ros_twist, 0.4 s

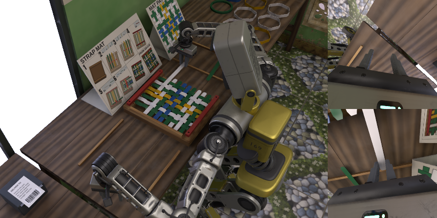R 467 -245 52, 0 0 -100, 100 2 0, 18. L 257 537 106, 0 0 -100, 88 48 0, 50. Base. Camera -202 878 1206, 38 -53 -76, -82 -58 0

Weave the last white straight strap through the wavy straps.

right_twist: {linear: {x: -0.001, y: 0.023, z: 0.000}, angular: {x: 0.00, y: 0.00, z: 0.00}}
right_gripper: {position: 0.014}
left_twist: {linear: {x: 0.000, y: 0.000, z: 0.000}, angular: {x: 0.00, y: 0.00, z: 0.00}}
left_gripper: {position: 0.050}
cmd_vel: {linear: {x: 0.000, y: 0.000}, angular: {z: 0.000}}
